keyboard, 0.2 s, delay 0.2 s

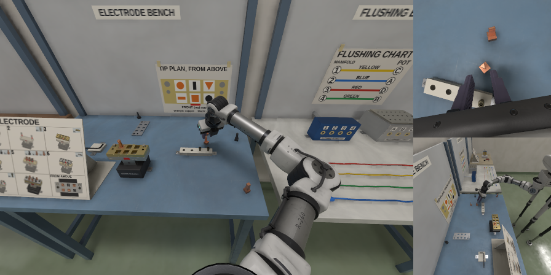R 3 472 608, -17 90 40, 92 0 40, 29. Base. Camera 549, 0 63 78, 100 0 0

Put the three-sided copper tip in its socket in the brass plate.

-
